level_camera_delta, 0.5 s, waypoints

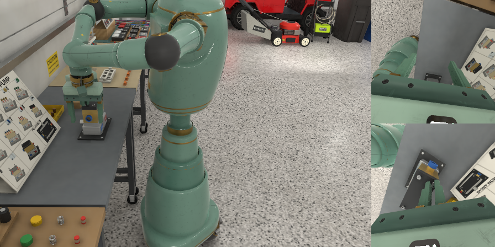R -386 558 1150, 0 100 0, -69 0 -72, 9. L -301 498 900, 0 100 0, -100 0 -4, 77. Base. Camera 1567, 2 49 87, 100 -4 0

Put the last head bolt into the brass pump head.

R501502501500593500498 L500500500500500500500 B500500500
